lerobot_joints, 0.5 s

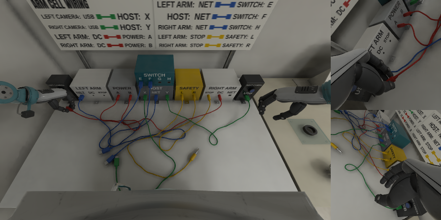R joints 83 95 -86 121 106 -50 -33, 370 -359 174, 0 0 -100, 64 77 0, 28, tips 16 25 124, 24 68 125, 7 69 125. L joints 64 80 -80 93 98 -34 -25, 470 438 65, 1 2 -100, -87 49 0, 8, tips 15 -33 124, 23 -56 126, 6 -56 125. Torso joints 352. Base. Head 0 55. Camera 125 0 547, 57 0 -82, 0 -100 0
{"right_j1.pos": 83.2, "right_j2.pos": 95.5, "right_j3.pos": -85.5, "right_j4.pos": 121.0, "right_j5.pos": 106.3, "right_j6.pos": -49.9, "right_j7.pos": -32.6, "right_grip.pos": 29, "right_thumb_x.pos": 15.6, "right_thumb_y.pos": 25.5, "right_thumb_z.pos": 124.5, "right_index_x.pos": 24.2, "right_index_y.pos": 67.9, "right_index_z.pos": 125.3, "right_middle_x.pos": 6.6, "right_middle_y.pos": 68.6, "right_middle_z.pos": 125.4, "left_j1.pos": 63.7, "left_j2.pos": 79.6, "left_j3.pos": -80.0, "left_j4.pos": 92.6, "left_j5.pos": 98.1, "left_j6.pos": -33.9, "left_j7.pos": -25.4, "left_grip.pos": 8, "left_thumb_x.pos": 14.8, "left_thumb_y.pos": -33.3, "left_thumb_z.pos": 124.3, "left_index_x.pos": 23.1, "left_index_y.pos": -55.8, "left_index_z.pos": 125.6, "left_middle_x.pos": 6.2, "left_middle_y.pos": -56.4, "left_middle_z.pos": 124.9, "t1.pos": 352.2, "forward.pos": 0.0, "left.pos": 0.0, "turn_left.pos": 0.0, "pan.pos": 0.1, "tilt.pos": 55.3}

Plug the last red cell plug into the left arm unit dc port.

{"right_j1.pos": 83.2, "right_j2.pos": 95.5, "right_j3.pos": -85.5, "right_j4.pos": 121.0, "right_j5.pos": 106.3, "right_j6.pos": -50.0, "right_j7.pos": -32.6, "right_grip.pos": 29, "right_thumb_x.pos": 15.7, "right_thumb_y.pos": 26.0, "right_thumb_z.pos": 124.1, "right_index_x.pos": 24.2, "right_index_y.pos": 68.1, "right_index_z.pos": 125.3, "right_middle_x.pos": 6.6, "right_middle_y.pos": 68.6, "right_middle_z.pos": 125.3, "left_j1.pos": 67.1, "left_j2.pos": 69.4, "left_j3.pos": -77.0, "left_j4.pos": 79.2, "left_j5.pos": 117.9, "left_j6.pos": -54.8, "left_j7.pos": -69.8, "left_grip.pos": 0, "left_thumb_x.pos": 17.8, "left_thumb_y.pos": -56.6, "left_thumb_z.pos": 115.5, "left_index_x.pos": 21.3, "left_index_y.pos": -44.4, "left_index_z.pos": 121.0, "left_middle_x.pos": 5.5, "left_middle_y.pos": -46.5, "left_middle_z.pos": 119.9, "t1.pos": 351.9, "forward.pos": 0.1, "left.pos": 0.0, "turn_left.pos": 0.0, "pan.pos": 0.1, "tilt.pos": 55.3}
